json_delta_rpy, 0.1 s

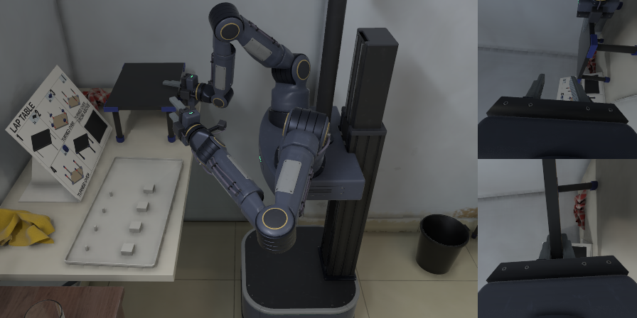R 516 -238 152, 93 -36 0, 0 0 -100, 16. L 452 66 229, 55 -82 16, 11 -12 -99, 50. Base. Camera 265 1280 918, -1 -81 -59, -100 1 0

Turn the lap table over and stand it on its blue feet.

{"right": {"position": {"x": 0.4, "y": 0.0, "z": -2.0}, "grip": 0.50}}
